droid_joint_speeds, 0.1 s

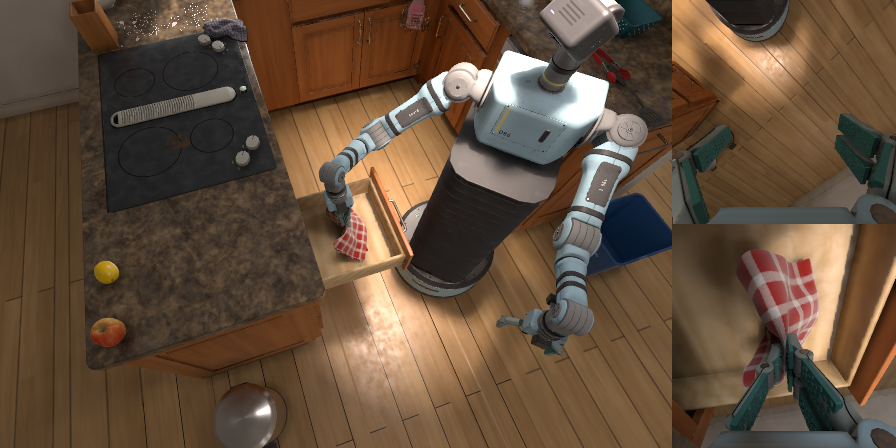R joints 25 39 80 52 -105 -44, 408 -387 853, 7 24 -97, -67 73 13, 5. L joints 66 0 45 0 -112 0, 552 212 957, 0 0 -100, 0 100 0, 120. Torso joints 351. Camera 923 -159 1970, -39 -20 -90, -45 89 0

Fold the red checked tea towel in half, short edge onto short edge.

[-0.01, -0.04, -0.15, -0.19, 0.09, -0.14, 1.00, 0.00, 0.00, 0.01, 0.00, 0.00, 0.00, 0.00, 0.000]
